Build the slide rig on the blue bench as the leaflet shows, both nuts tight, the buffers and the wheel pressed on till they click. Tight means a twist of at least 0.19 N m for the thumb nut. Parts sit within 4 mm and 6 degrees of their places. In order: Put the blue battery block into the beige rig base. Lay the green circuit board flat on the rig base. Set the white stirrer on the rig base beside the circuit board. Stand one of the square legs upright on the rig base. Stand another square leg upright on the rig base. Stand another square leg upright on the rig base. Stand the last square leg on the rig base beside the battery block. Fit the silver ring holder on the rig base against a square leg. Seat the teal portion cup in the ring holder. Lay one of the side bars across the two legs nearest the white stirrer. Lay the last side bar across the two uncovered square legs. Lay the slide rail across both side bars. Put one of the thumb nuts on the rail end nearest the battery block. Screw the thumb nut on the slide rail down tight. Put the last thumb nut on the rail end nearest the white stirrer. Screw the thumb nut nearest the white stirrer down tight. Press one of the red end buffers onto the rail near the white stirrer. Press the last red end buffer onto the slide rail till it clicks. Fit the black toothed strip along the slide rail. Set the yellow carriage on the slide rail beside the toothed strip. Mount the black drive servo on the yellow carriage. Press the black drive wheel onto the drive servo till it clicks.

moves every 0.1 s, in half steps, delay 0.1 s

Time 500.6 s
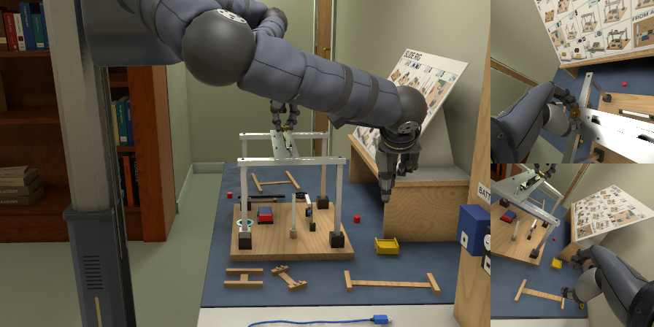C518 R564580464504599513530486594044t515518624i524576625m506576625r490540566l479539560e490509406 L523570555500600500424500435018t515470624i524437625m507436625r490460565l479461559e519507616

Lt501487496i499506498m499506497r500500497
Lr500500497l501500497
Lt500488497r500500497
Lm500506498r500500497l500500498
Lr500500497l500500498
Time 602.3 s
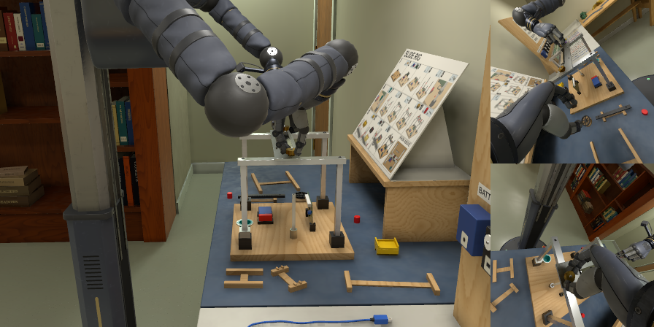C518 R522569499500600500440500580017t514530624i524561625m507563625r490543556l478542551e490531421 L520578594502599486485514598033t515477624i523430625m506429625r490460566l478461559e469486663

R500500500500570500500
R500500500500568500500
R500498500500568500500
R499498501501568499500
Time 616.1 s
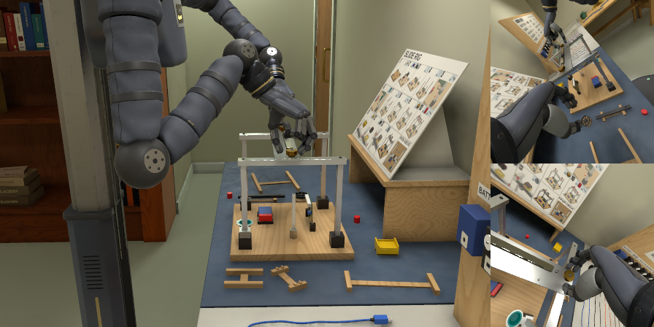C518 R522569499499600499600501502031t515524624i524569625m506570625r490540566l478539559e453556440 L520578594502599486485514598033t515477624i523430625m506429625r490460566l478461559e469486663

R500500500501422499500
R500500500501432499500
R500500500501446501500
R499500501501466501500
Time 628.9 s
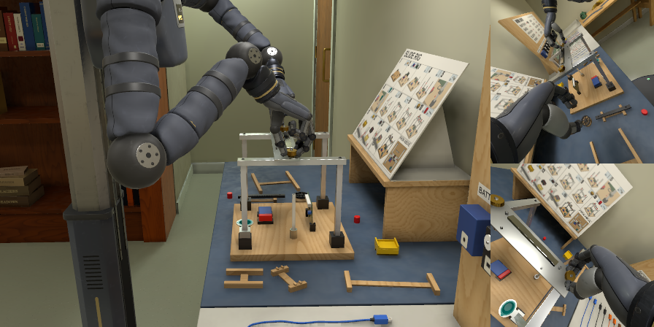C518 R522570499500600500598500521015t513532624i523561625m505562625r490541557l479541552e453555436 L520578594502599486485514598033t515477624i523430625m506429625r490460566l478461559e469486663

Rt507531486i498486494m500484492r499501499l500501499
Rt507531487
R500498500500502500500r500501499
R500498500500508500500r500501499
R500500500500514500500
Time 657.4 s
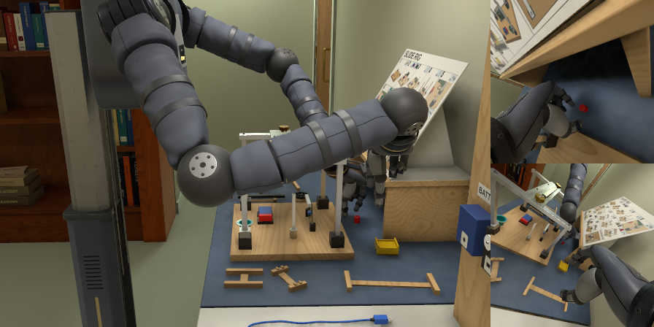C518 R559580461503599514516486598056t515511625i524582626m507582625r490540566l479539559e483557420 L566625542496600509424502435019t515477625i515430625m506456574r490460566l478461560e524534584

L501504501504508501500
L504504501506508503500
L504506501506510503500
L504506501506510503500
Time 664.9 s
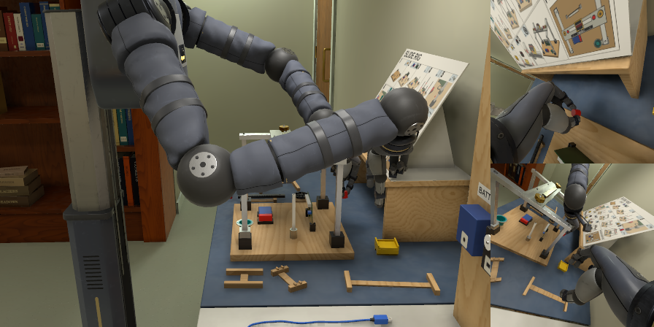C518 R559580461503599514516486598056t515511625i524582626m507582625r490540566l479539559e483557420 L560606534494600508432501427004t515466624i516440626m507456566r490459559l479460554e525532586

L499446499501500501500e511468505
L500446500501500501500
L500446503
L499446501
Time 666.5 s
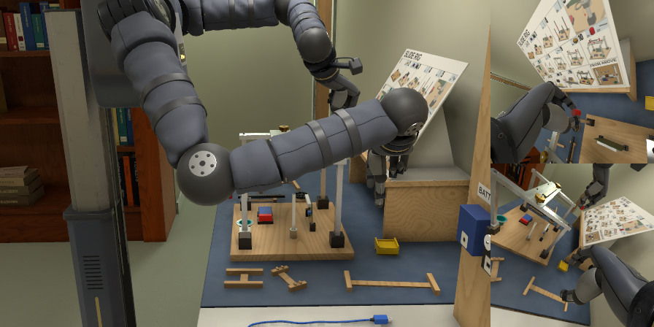C518 R559580461503599514516486598056t515511625i524582626m507582625r490540566l479539559e483557420 L553563529494599513419503441004t515466624i516440626m507456566r490459559l479460554e530495585

L461492474506524503500
L459500471506526503500
L459502468504526501500
L460500469503526503500
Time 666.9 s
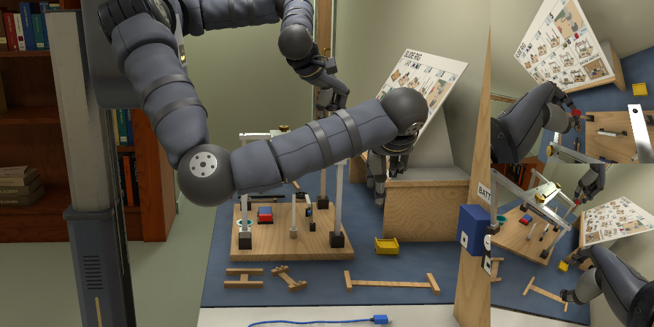C518 R559580461503599514516486598056t515511625i524582626m507582625r490540566l479539559e483557420 L545562523496598518409504458004t515466624i516440626m507456566r490459559l479460554e530494580

L460498469503526503500e500506480
L460498472503524503500e500522480
L459500474503524503500e500532483
L457498472504526501500e500534483
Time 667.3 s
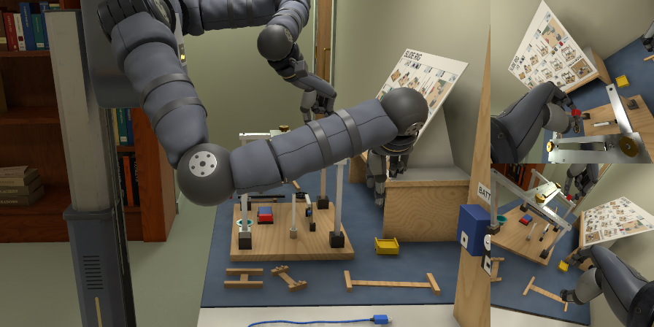C518 R559580461503599514516486598056t515511625i524582626m507582625r490540566l479539559e483557420 L536561516498598521403503476004t515466624i516440626m507456566r490459559l479460554e530498576

L459496471504526501500e500530480
L460500472504524501500e498518476
L461506474503522503500
L469514478503514503500
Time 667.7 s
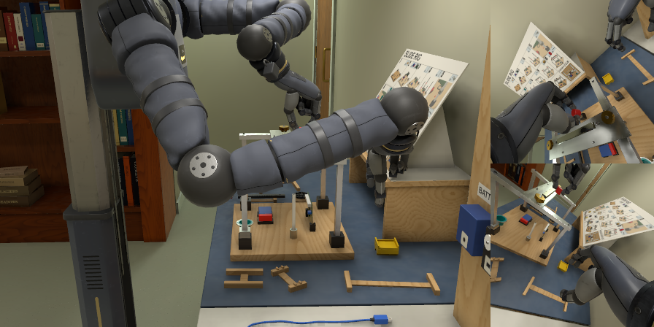C518 R559580461503599514516486598056t515511625i524582626m507582625r490540566l479539559e483557420 L528561510501597524400502495004t515466624i516440626m507456566r490459559l479460554e530502571

L479522485t502494499i501507498r500499499l500500499e495526479
L486522489e496538487
L489514492e496532490
L491506497e497516494
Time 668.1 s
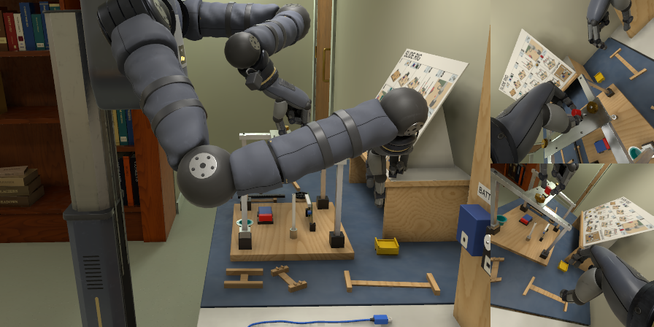C518 R559580461503599514516486598056t515511625i524582626m507582625r490540566l479539559e483556420 L523565507501597525400501499004t516467625i516440626m507456566r490458559l479460553e529508567

hold
L500500500
hold
hold
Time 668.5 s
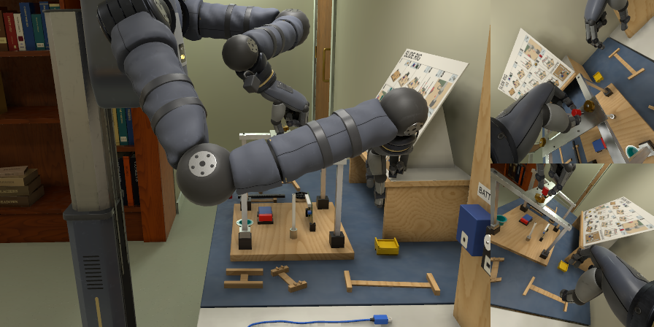C518 R559580461503599514516486598056t515511625i524582626m507582625r490540566l479539559e483556420 L522566506501597525400501499004t516467625i516440626m507456566r490458558l479460553e529509567

Lt499494498
L499502499
L499506499
L499506499
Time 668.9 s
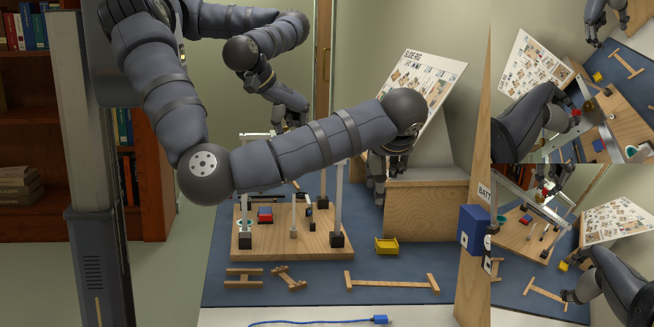C518 R559580461503599514516486598056t515511625i524582626m507582625r490540566l479539559e483556420 L522567506501597525400501499004t515467625i516440625m507456566r490458558l479460553e529509567

L500506500e499512501
L500506500e499520504
L501506501e499520504
Le499520504
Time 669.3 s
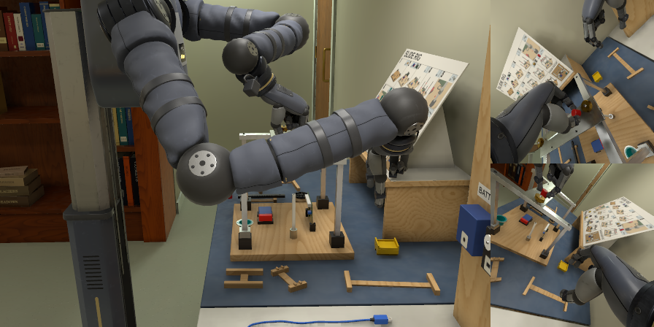C518 R559580461503599514516486598056t515511625i524582626m507582625r490540566l479539559e483556420 L522568506501597525400501499004t515467624i516440625m507456566r490458558l479460553e528513567

L500504500
hold
hold
L499500501
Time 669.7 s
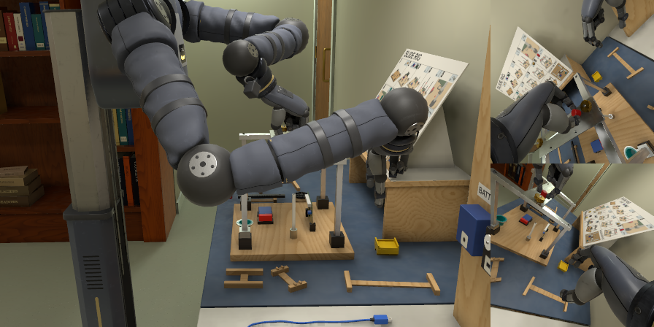C518 R559580461503599514516486598056t515511625i524582626m507582625r490540566l479539559e483556420 L522568506501597525400501499004t515467625i516440625m507456566r490458558l479460553e528514568

hold
hold
Lt501491498i501508498r500500501
L500502500t502485495i502514495
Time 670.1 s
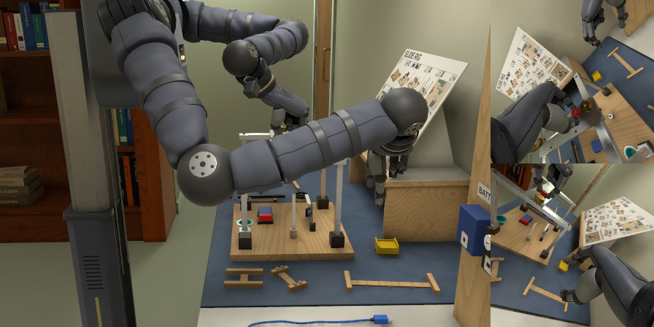C518 R559580461503599514516486598056t515511625i524582626m507582625r490540566l479539559e483556420 L522568506501597525400501499004t515467625i516440626m507456566r490458559l479460553e528514568

L500504500t503479493i504520492m500500499r500499499l500499499
L499504501m500499498
L499504501i503520492m500499498r499499498l500499498
L499504501m500499498r499499498
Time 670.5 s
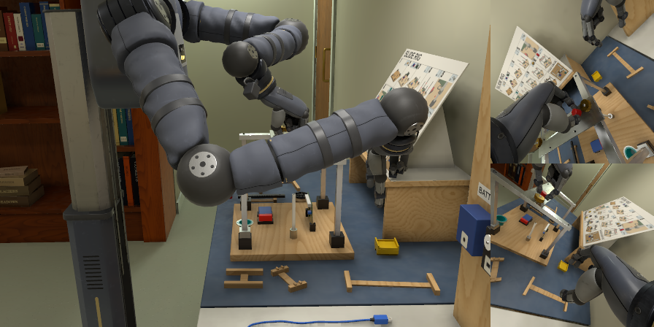C518 R559580461503599514516486598056t515511625i524582626m507582625r490540566l479539559e483556420 L522569506501597525400501499003t515465624i518441626m507455564r490457558l478459552e528515568

L500504500
L500506500
L500506500
L500506500
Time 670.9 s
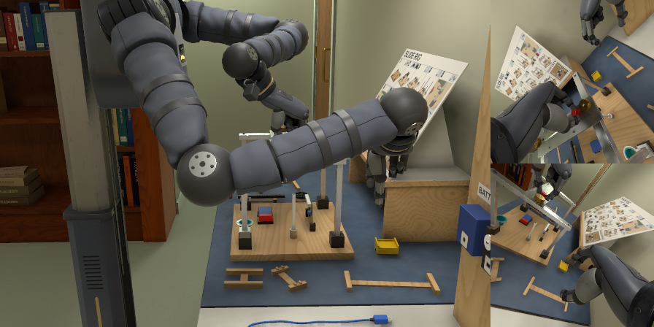C518 R559580461503599514516486598056t515511625i524582626m507582625r490540566l479539559e483556420 L522570506501597525400501499003t515465624i516441625m507455563r490457556l478458551e528515568

hold
L499506501
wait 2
Lt505478491i504523490
L500508500t505476490i504525489
Lt505475490
L499508501m500500499
L499510501
Le497518503
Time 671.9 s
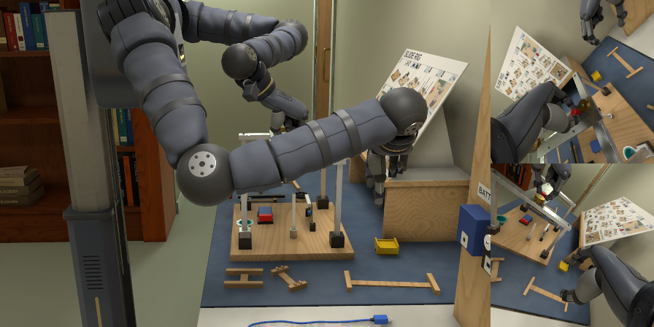C518 R559580461503599514516486598056t515511625i524582626m507582625r490540566l479539559e483556420 L522570506501597525400502499002t515465624i516441625m507455563r490457556l478458551e528515568

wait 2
Lt505479492i503522491r500500499
Lt504484495i502517494
L500508500t504487496i502513495
L500506500t504490497i501510497
L499504501t504492498i501509498
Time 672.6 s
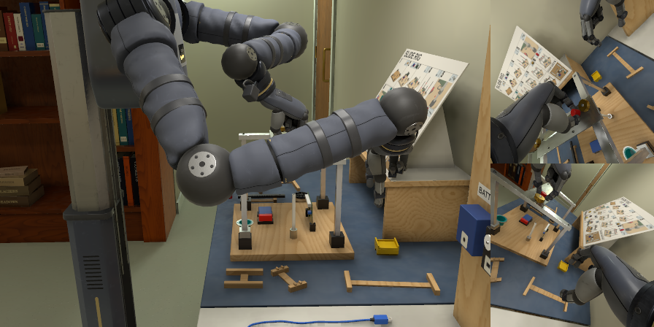C518 R559580461503599514516486598056t515511625i524582626m507582625r490540566l479539559e483556420 L522570506501597525400502499003t515466624i516440625m507455562r490457556l478458551e528517568

L499502501t504494498i501507498m500500501r500500501
Lt503495499i501507498m500501502l501500501
L501502501i501506498m500501503r500501502l501501502
Lt502495499i501505499m500501503r500501502l501501502
Lt502495499m500500503r500501502l500501502
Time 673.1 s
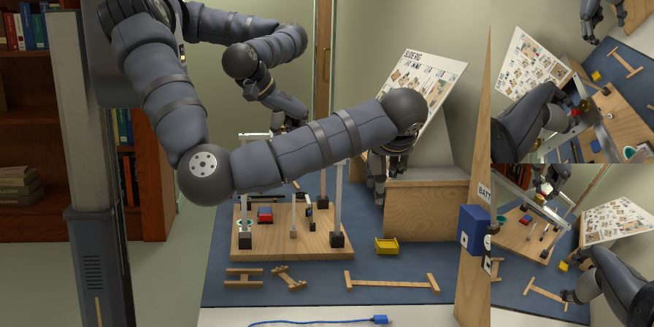C518 R559580461503599514516486598056t515511625i524582626m507582625r490540566l479539559e483556420 L522570506501597525400501499004t515467625i516440625m507456565r490458558l479459552e528517568

Li500504499m500500503r500501502l500500502
Lr500501502l500500502
Lt501496499m500500502
Lr500500501
Lr500500501l501501501
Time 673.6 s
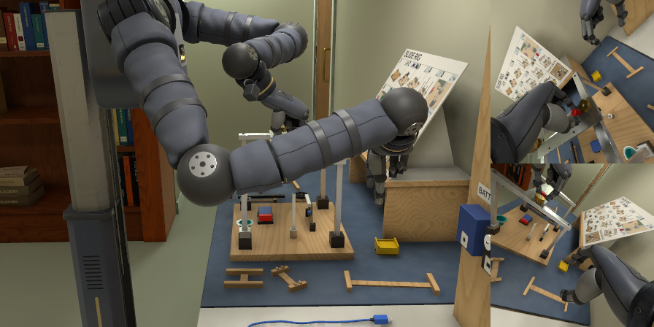C518 R559580461503599514516486598056t515511625i524582626m507582625r490540566l479539559e483556420 L522570506501597525400501499004t515467625i516440626m507456569r490459561l479460556e528517568

L500500500
Lm500500501
L500498500
L499496501
L499496501
L500496500
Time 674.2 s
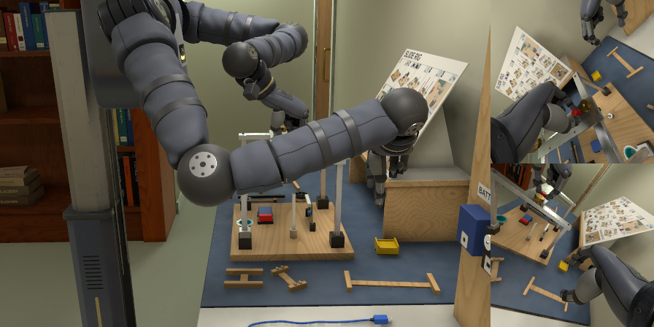C518 R559580461503599514516486598056t515511625i524582626m507582625r490540566l479539559e483556420 L522569506501597525400501499004t515467625i515440626m507456570r490459562l479461556e528517568

hold
L500496500
L500496500
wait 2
Lt501497499i500503499
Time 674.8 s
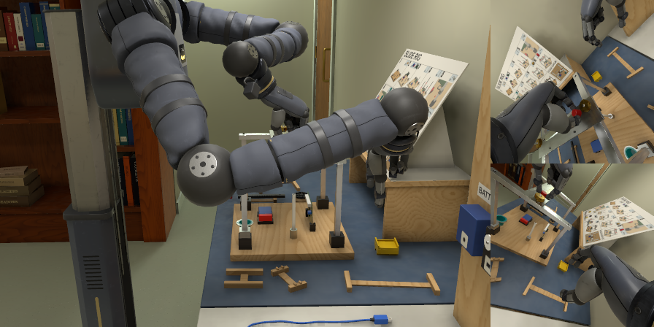C518 R559580461503599514516486598056t515511625i524582626m507582625r490540566l479539559e483556420 L522569506501597525400501499004t515467625i515440626m507456570r490459562l479461556e528516568

Lt500499500i500501500
Lt500501500i500499500
Lt500502500i500498500
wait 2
Lt500503500i499496500
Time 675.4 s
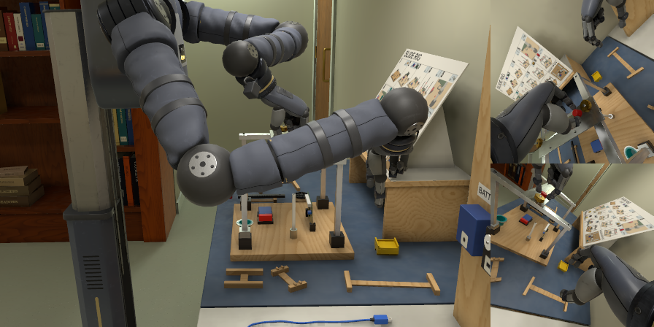C518 R559580461503599514516486598056t515511625i524582626m507582625r490540566l479539559e483556420 L522569506501597525400501499008t515470625i516438626m507456570r490459562l479461556e528516568

Lt500507500i500492500m500500502r500500502l500500502
Li500493500
Lm499500502r500500502
Lm499500502r500500502l500500502
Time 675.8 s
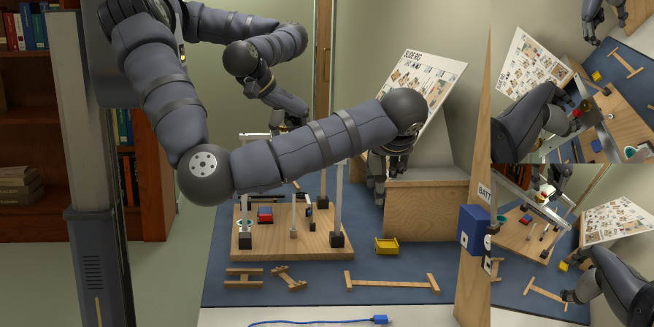C518 R559580461503599514516486598056t515511625i524582626m507582625r490540566l479539559e483556420 L522569506501597525400501499018t515476625i515430626m506456572r490459564l479461558e528516568

hold
Lm500500502r500500502
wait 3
R500496500 L500498500e501490499
R500484500e501484499 L500486500e501478499
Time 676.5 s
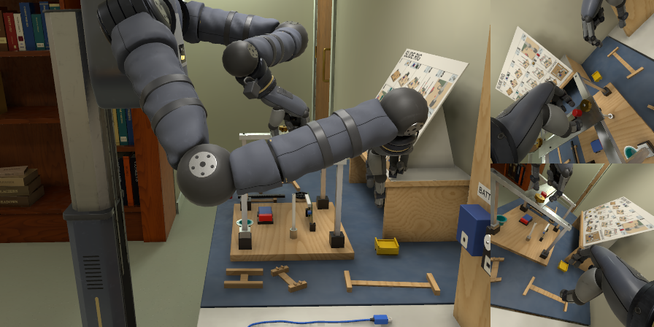C518 R559580461503599514516486598056t515511625i524582626m507582625r490540566l479539559e483556420 L522569506501597525400501499019t515476625i515430626m506456574r490459566l479461559e528516568

R500468500e501466499 L500468500e500466500
R499454501e501456499 L499454501e500456500
R499446501e501454499 L499446501e500454500
R499450501e501456499 L500448500e500454500
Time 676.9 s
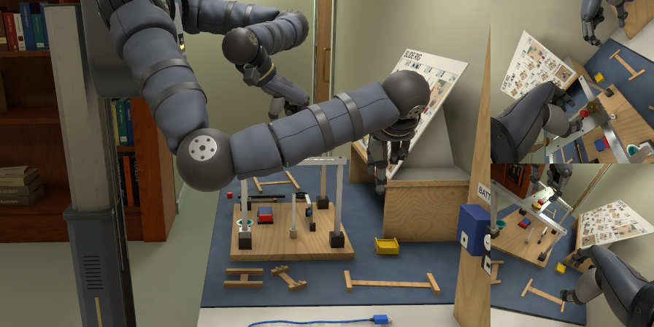C518 R559570461503599514516486598056t515511625i524582626m507582625r490540566l479539559e483548419 L522559506501597525400501499019t515476625i515430626m506456574r490459566l479461559e528507568

R500456500e500458500 L500456500e500458500
R500460500e500458500 L500460500e500460500
R500460500e500458500 L500460500e500458500
R499462499e500460500 L499462501e500460500
